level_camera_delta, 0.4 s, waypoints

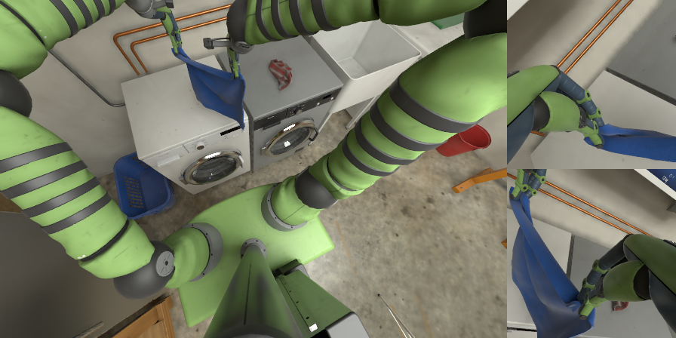R -61 428 530, -6 99 10, -16 -11 98, 2, tips 14 29 146, 23 45 144, 6 46 144. L -287 427 646, 0 100 -2, 0 -2 -100, 0, tips 14 -32 146, 24 -46 145, 7 -47 144. Camera 761, 0 93 36, 100 0 0

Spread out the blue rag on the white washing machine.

R515500540516485503498t502516499i497491495m500494497 L560500600519473505499t502485499i497510495m499506497
